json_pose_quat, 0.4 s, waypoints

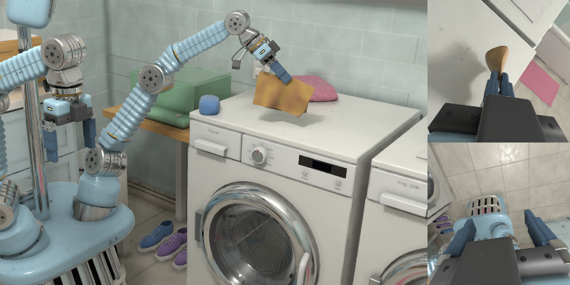R 425 -202 93, 0 0 -100, 0 -100 0, 94. L 584 482 156, 67 25 -70, 49 -85 17, 8. Camera 1328 -876 545, -56 75 -37, 80 61 3
{"right": {"position": [0.425, -0.202, 0.093], "rotation": [0.000, 1.000, 0.000, -0.001], "gripper": 0.094}, "left": {"position": [0.584, 0.482, 0.156], "rotation": [0.021, -0.881, -0.272, -0.388], "gripper": 0.008}}

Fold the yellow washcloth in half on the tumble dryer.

{"right": {"position": [0.425, -0.202, 0.092], "rotation": [0.000, 1.000, 0.000, 0.000]}, "left": {"position": [0.583, 0.496, 0.153], "rotation": [0.027, -0.878, -0.269, -0.394], "gripper": 0.000}}
